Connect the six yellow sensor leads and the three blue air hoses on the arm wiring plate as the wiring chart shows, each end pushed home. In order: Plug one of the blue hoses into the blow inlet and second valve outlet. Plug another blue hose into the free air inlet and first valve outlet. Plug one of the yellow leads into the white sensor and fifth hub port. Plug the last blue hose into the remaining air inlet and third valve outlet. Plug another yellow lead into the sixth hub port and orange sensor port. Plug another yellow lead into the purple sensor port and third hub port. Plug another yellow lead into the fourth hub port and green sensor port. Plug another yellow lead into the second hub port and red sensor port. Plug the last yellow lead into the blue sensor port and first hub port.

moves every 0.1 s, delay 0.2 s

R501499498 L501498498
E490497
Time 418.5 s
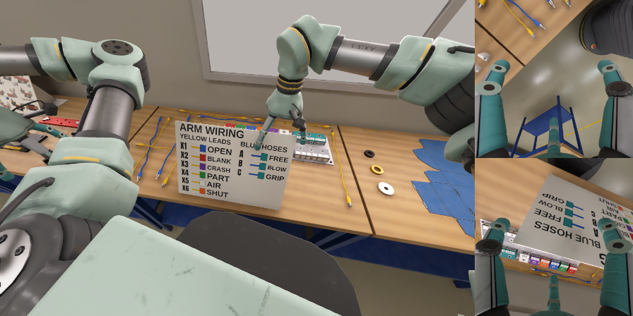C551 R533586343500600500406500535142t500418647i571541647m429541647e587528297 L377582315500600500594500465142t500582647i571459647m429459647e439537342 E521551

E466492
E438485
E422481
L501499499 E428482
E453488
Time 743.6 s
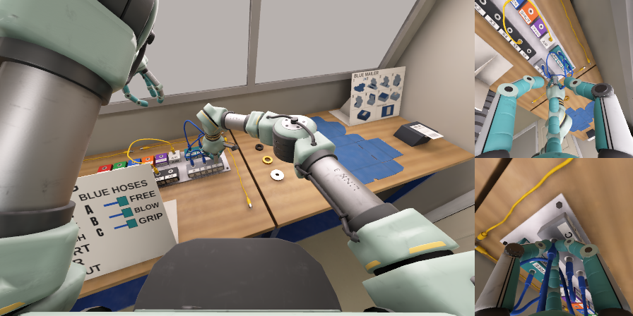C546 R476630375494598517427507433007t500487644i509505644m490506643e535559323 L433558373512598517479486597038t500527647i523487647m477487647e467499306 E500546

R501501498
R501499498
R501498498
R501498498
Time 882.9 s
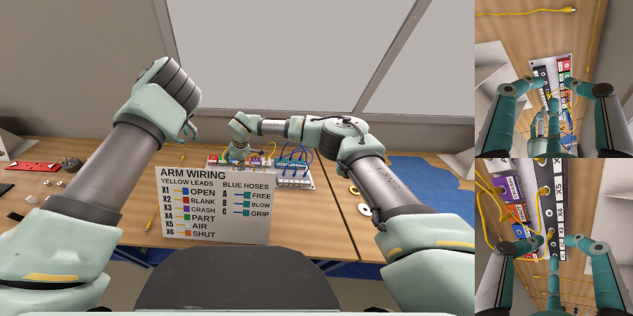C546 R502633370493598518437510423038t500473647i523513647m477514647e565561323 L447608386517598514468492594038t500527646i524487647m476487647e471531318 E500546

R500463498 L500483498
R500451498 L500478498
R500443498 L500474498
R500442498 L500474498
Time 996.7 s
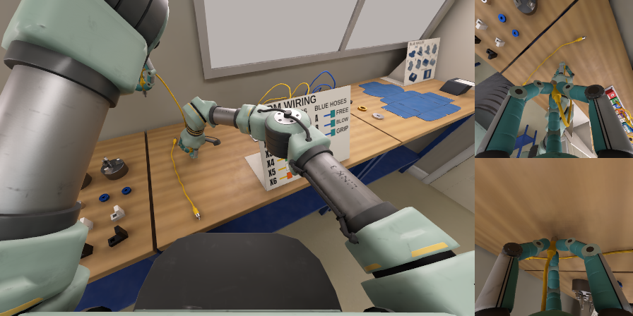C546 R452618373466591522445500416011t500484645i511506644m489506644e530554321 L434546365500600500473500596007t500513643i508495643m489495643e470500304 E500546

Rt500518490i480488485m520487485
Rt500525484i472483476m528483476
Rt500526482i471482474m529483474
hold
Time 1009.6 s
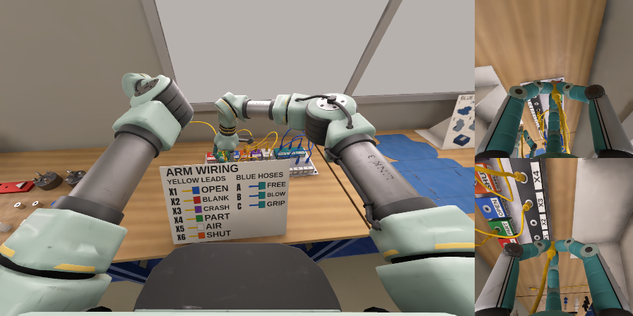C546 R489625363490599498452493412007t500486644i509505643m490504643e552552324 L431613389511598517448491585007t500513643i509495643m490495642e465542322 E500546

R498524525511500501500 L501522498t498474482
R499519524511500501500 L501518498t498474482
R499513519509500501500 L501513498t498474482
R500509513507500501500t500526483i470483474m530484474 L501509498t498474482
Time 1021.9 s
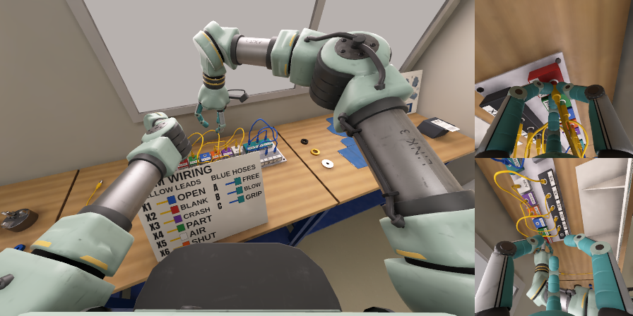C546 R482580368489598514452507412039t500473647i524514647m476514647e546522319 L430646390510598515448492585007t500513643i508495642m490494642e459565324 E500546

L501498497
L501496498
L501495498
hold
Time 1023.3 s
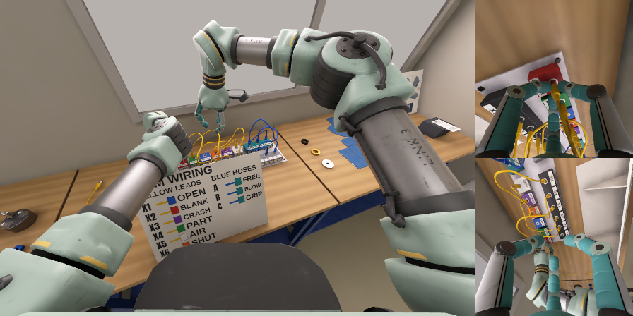C546 R482580368489598514452507412039t500473647i524514647m476514647e546522318 L430645389510598515448492585017t500518644i513492643m486491643e460563323 E500546

Lt500504501i506497502m494497502
Lt500502501
Li502499501m498499501
hold
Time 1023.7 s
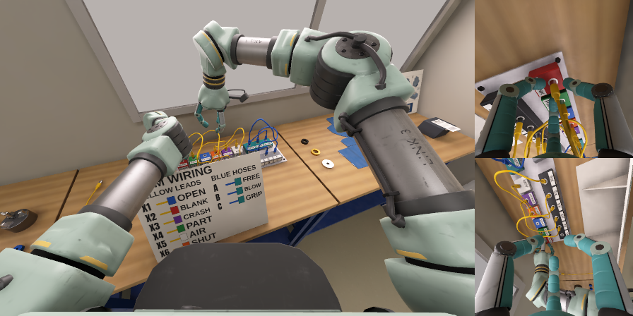C546 R482580368489598514452507412039t500473647i524514647m476514647e546522318 L430645389510598515448493585037t500527647i523487647m477487646e460563323 E500546

hold
Lm499500500
Li501500500
hold
L501494498
L501486497
L500477497
L500470496
L497468492
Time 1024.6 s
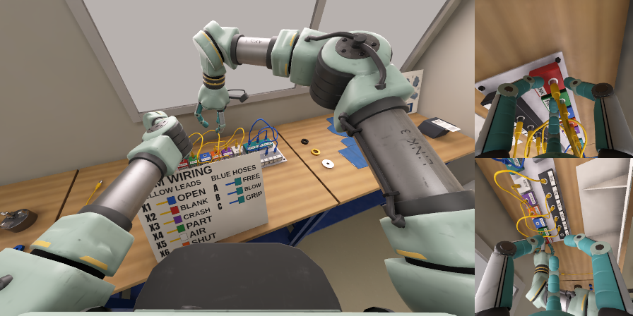C546 R482580368489598514452507412039t500473647i524514647m476514647e546522318 L430643389510598515448493585038t500527647i524487647m477487647e461562323 E500546

L492472485
L485478478
Re497504501 L480484471e502481500
L480484471
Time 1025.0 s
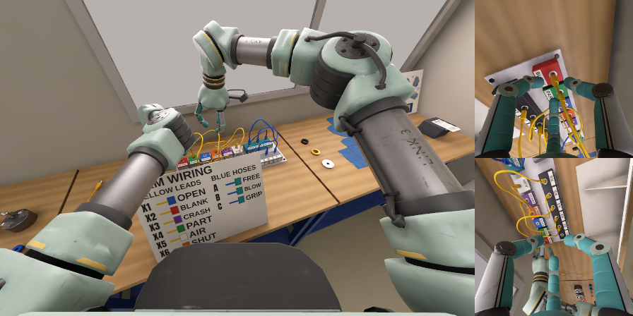C546 R482580368489598514452507412039t500473647i524514647m476514647e546522318 L428634386510598515448492585038t500527647i524487647m476487647e464555323 E500546

L483479474500500500500
L489476481
L494474489
L498479494
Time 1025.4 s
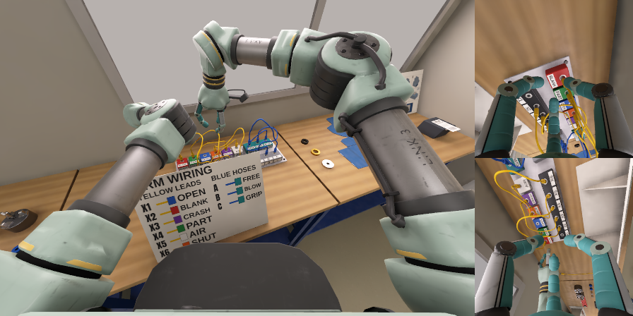C546 R482580368489598514452507412039t500473647i524514647m476514647e546522318 L422629379510598515448492585038t500527647i524487647m476487647e465548323 E500546

hold
hold
hold
hold
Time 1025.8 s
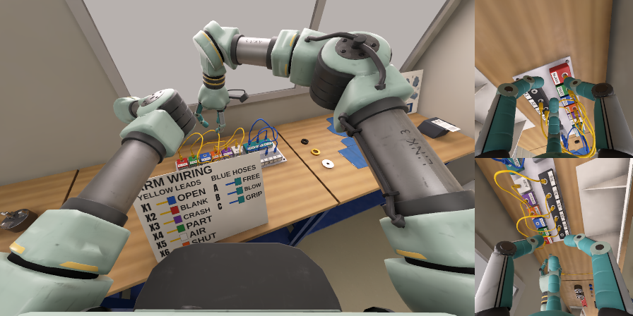C546 R482580368489598514452507412039t500473647i524514647m476514647e546522319 L421624377510598515448492585038t500527647i524487647m476487647e466544322 E500546

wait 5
L501492499
L501484499
R501498498 L501470499
R501497498 L500459498
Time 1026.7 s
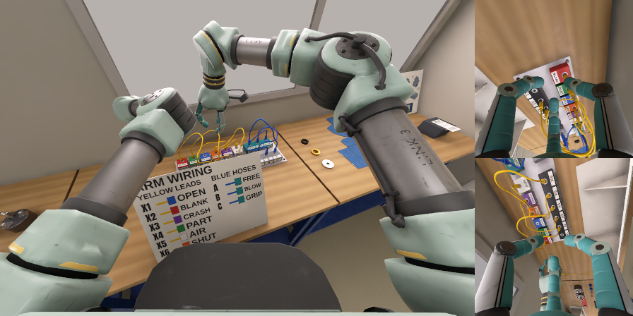C546 R482580368489598514452507412039t500473647i524514647m476514647e546522318 L421623377510598515448492585038t500527647i524487647m476487647e466544322 E500546

L501451498
R501497498 L501449498
L501456498
L501465499
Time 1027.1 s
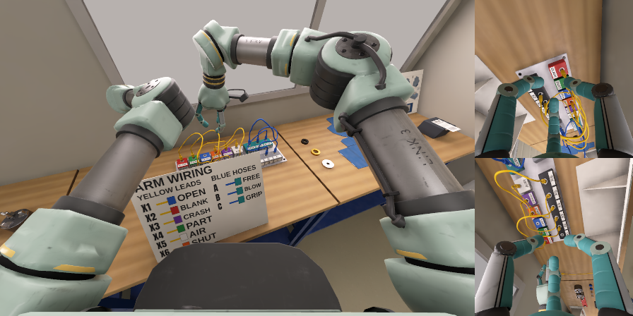C546 R482580368489598514452507412039t500473647i524514647m476514647e546522318 L421611377510598515448492585038t500527647i524487647m476487647e466536321 E500546

R501498499 L500479499
L500488499
hold
hold
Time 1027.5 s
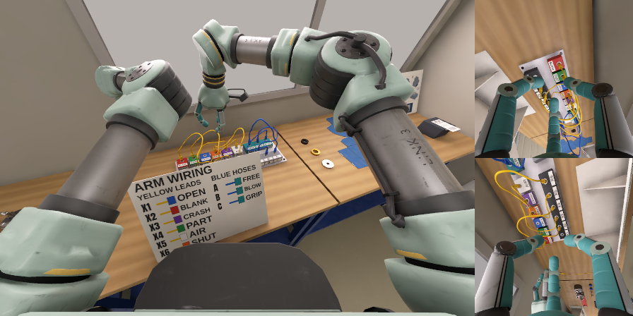C546 R482579368489598514452507412039t500473647i524514647m476514647e546522318 L421601377510598515448492585038t500527647i524487647m476487647e466531320 E500546

hold
hold
R499499493499502500500t500499500i501500500 L504493496500501499500t500504500i503498500m497498500
R497499488498505500500 L506485494501503498500
R494499478497510499500 L511472491502506496500t500503500
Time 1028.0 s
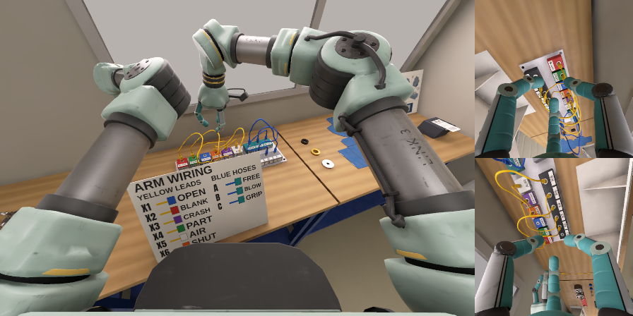C546 R482579368489598514452507412039t500473647i524514647m476514647e546522318 L421601377510598515448492585038t500527647i524487647m476487647e466531320 E500546

R491498470495515499500 L515460487502508494500
R488498461494519498500 L520448484503511492500e498459486
R486498455493522498500 L524439481504513491500
R485499451492524498500 L526434480504514490500
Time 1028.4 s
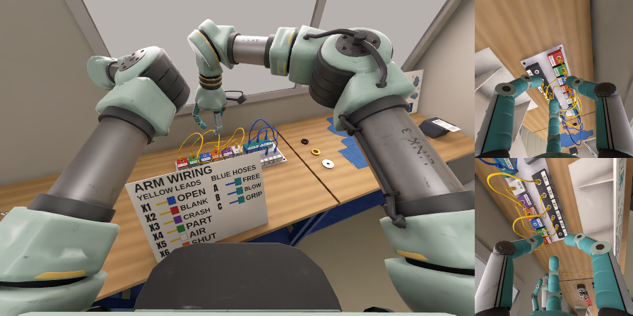C546 R479579360492599511441504419040t500472647i524514647m476514647e545520317 L425591374516597516454493589045t500531647i526485647m474485647e467522317 E500546

R485499450493525497500 L526433479505514489500
R486499453493524497500 L525437481505514490500
R487499457494522497500 L522443482505512491500
R490499466495517497500 L518454486503510493500
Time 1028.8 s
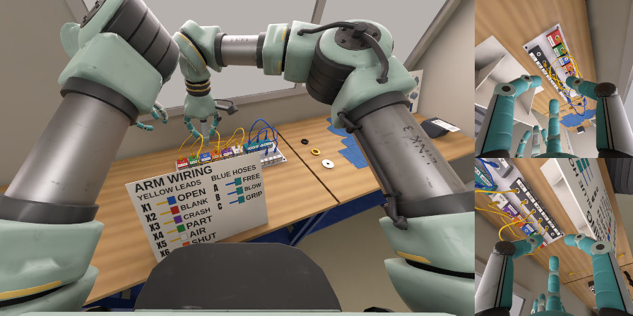C546 R475579347496600506424501435040t500472647i524514647m476514647e542518316 L432573369527595517465493593045t500531647i527485647m474485647e467506310 E500546

R493499475496512498500 L513466489502507495500
R496499485498507499500 L509479493
L505489496501502498500
hold
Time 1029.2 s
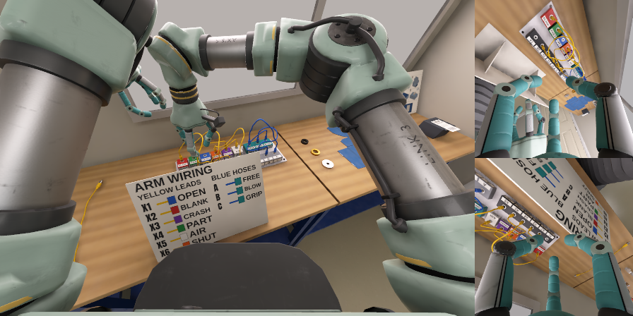C546 R471579337500600501413500450040t500472647i524514647m476514647e539517316 L438559365536591518475491596045t500531647i527485647m474485647e466498305 E500546

hold
hold
hold
B499502500
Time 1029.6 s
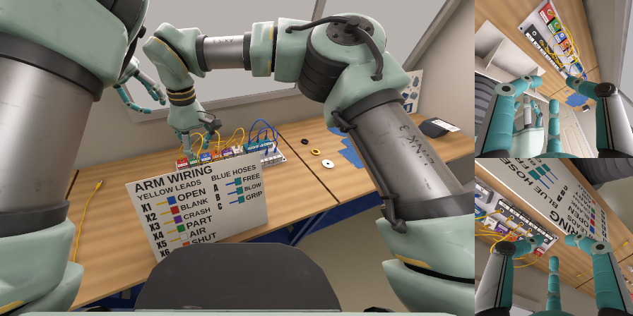C546 R471579336500600500413500451040t500472647i524514647m476514647e539517315 L438558365538591518476491597045t500531647i527485647m474485647e466497304 E500546

B495506500
L500499498 B490513500
B485520500
B480527500
B475533501
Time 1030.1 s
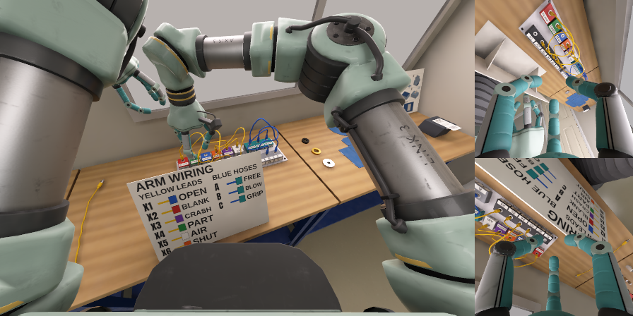C546 R470579335499600500413499451040t500472647i524514647m476514647e537517314 L438558364537591518476491597045t500531647i527485647m474485647e464497302 E500546

B470539501
B467544501
B464549500
B461552500
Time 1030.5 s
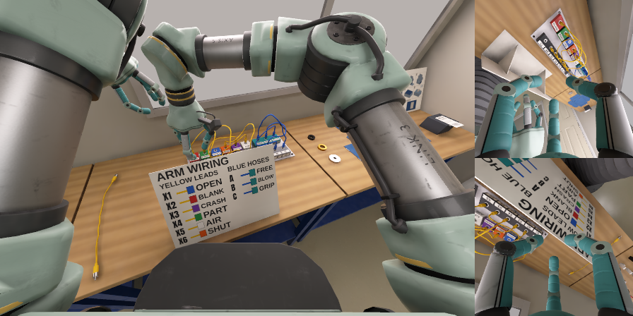C546 R471579335499600500413500451040t500472647i524514647m476514647e536517313 L438558364537591518475491597045t500531647i527485647m474485647e463497301 E500546

B458555501
B456557501
B456559501
B456559501
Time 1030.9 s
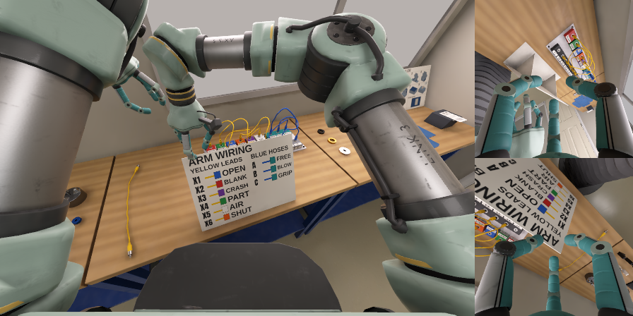C546 R471579336499600500413500451040t500472647i524514647m476514647e538517315 L438558365537591518476491597045t500531647i527485647m474485647e465497303 E500546

B456558501
B457556501
B459554501
B461551501
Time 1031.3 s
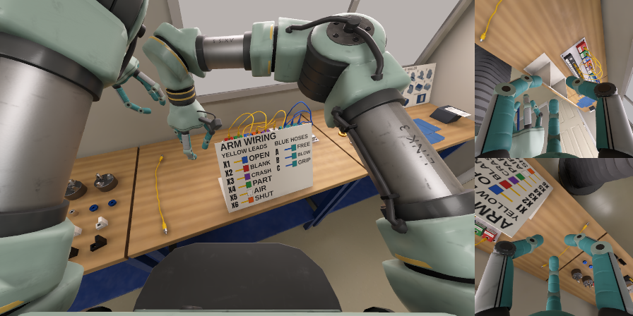C546 R471579336500600500413500451040t500472647i524514647m476514647e536517314 L438558365538591518476491597045t500531647i527485647m474485647e463497302 E500546

B464548501
B468543501
B472537500
B477531500
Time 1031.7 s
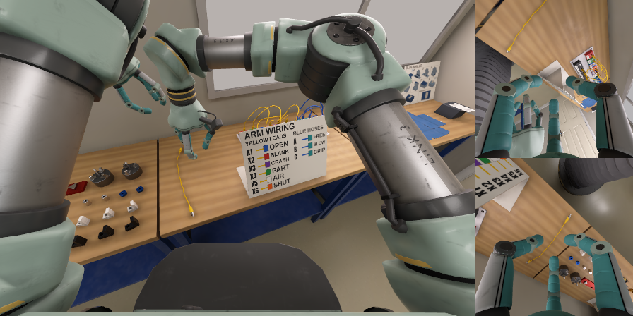C546 R471579336500600501413500451040t500472647i524514647m476514647e537517315 L438558365538591518476491597045t500531647i527485647m474485647e464498303 E500546

R504499500 B481525500
B486519500
B491511500
hold
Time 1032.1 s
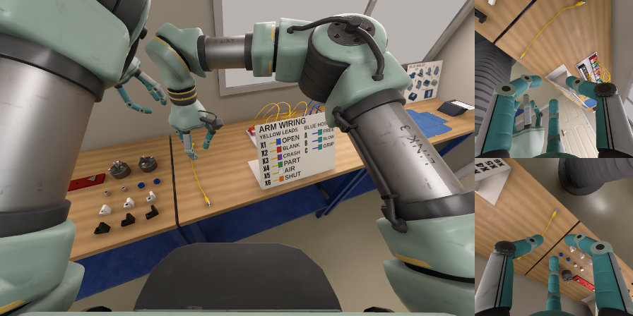C546 R472579337500600501413500451040t500472647i524514647m476514647e540517316 L439558366538591518476491597045t500531647i527485647m474485647e466498304 E500546

hold
hold
hold
hold
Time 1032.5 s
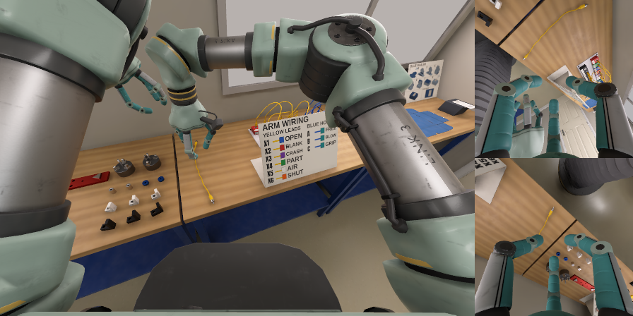C546 R472579337500600500413500451040t500472647i524514647m476514647e540517316 L439558366537591518476491597045t500531647i527485647m474485647e466498304 E500546

hold
hold
hold
hold
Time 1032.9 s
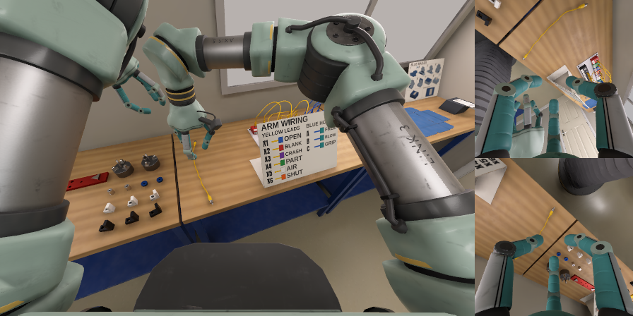C546 R471579336500600500413500451040t500472647i524514647m476514647e539517315 L438558365538591518475491597045t500531647i527485647m474485647e466497304 E500546

R502500499
R502506499
R501516499
R501532499 L501498498
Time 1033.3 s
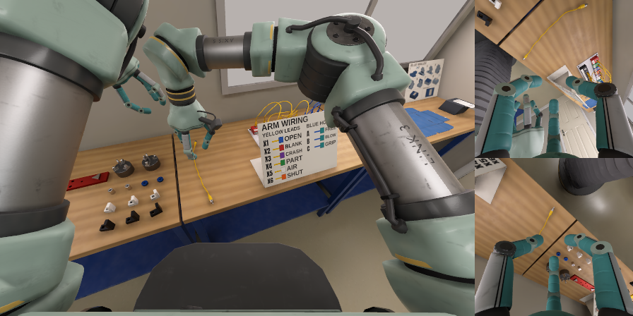C546 R471579336500600500413500451040t500472647i524514647m476514647e539517315 L438558365538591518476491597045t500531647i527485647m474485647e466497304 E500546

R502548500 L501498499
R502562501 L502498500
R503571501 L503499501
R502575501 L504499501
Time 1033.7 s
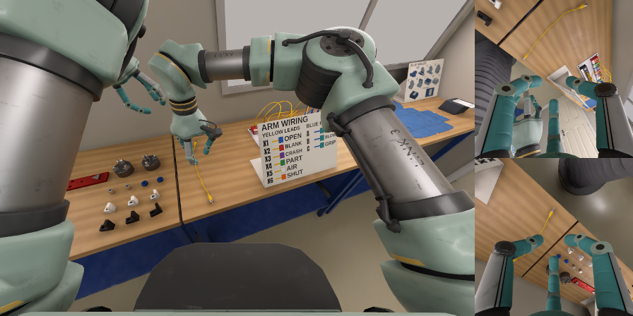C546 R471590336500600500413500451040t500472647i524514647m476514647e539525319 L438558365538591518476491597045t500531647i527485647m474485647e466498304 E500546

R502577501 L504499501
R502577501500501500500 L503498501
R502576500
R502573500 L502498500500501500500
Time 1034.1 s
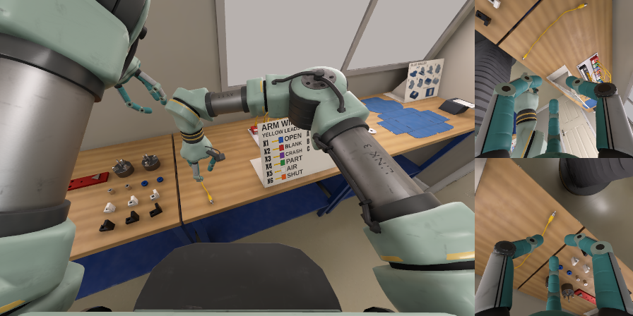C546 R471613337500600500413500451040t500472647i524514647m476514647e538541322 L439558366538591518476491597045t500531647i527485647m474485647e466498304 E500546

R502568500 L502499500
R502555500 L503499500
R502540500
R502523499
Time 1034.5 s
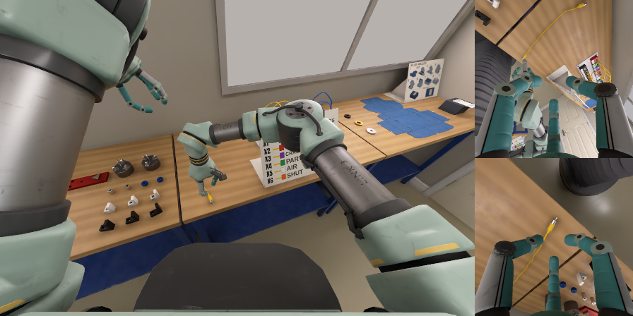C546 R471636338500600500412500452040t500472647i524514647m476514647e536556322 L439558366538591518476491597045t500531647i527485647m474485647e466498304 E500546

L502498499
hold
hold
R501499499
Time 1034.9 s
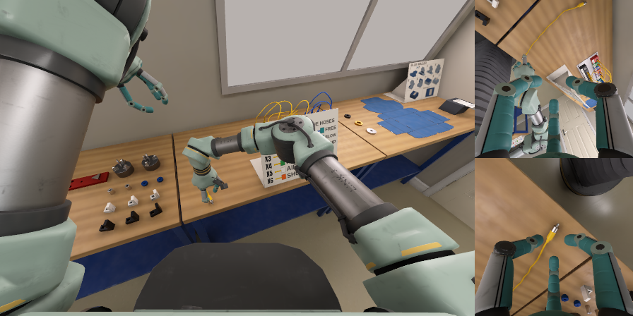C546 R472644338500600500412500452040t500472647i524514647m476514647e536560322 L439558367538591517476491597045t500531647i527485647m474485647e466498304 E500546

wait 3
R501502499
R501507498
R501515498
R501521497
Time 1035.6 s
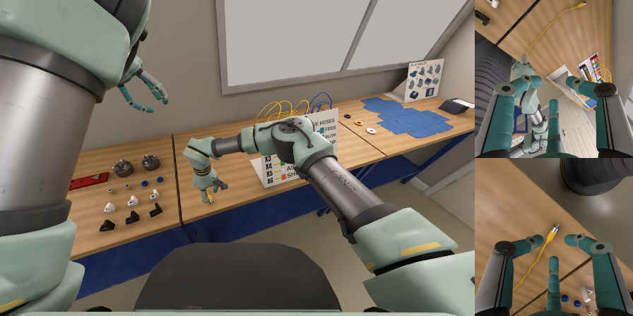C546 R472645338500600500412500452040t500472647i524514647m476514647e536561322 L439558367538591517476491597045t500531647i527485647m474485647e466498305 E500546

R501525497
R501526498t500505500i496498500m503498500
R501523498t500506500m504498500
R501518499500499500500t500506500i496498500m504498500
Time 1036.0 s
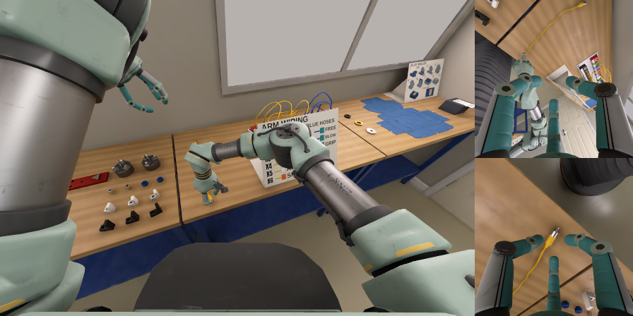C546 R472651338500600500412500452040t500472647i524514647m476514647e535566321 L439558367538591517476491597045t500531647i527485647m474485647e466498305 E500546

R501511499t500506500i495497500m504497500
R501506499t500506500m504497500
Rt500506500i495497500m504497500
R501503498500500500500t500506500i495497500m504498500
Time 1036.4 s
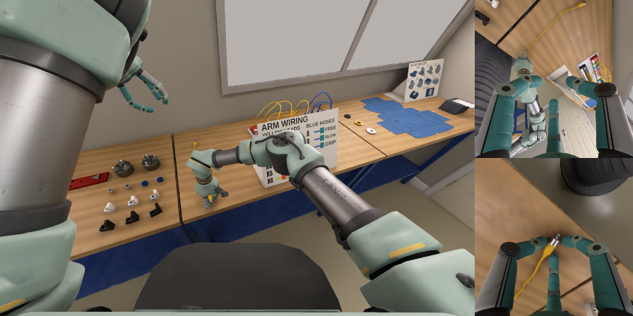C546 R472657338500600500413500451027t500480647i519511647m481511647e534569320 L439558367538591517476491597045t500531647i527485647m474485647e466498305 E500546

Rt500501500i495497500m501500500
R500503497t500509495i490494494m511494494
Rt500518490i481488487m521487487
Rt500525485i475484480m526483480
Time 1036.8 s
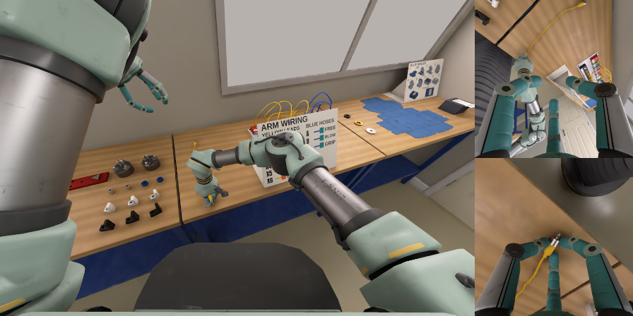C546 R472657338500600500413501451021t500482648i515509647m483510647e533569320 L439558367538591517476491597045t500531647i527485647m474485647e465498305 E500546

Rt500523487i479485484m521485484
Rm517486486
Rm516486487
hold
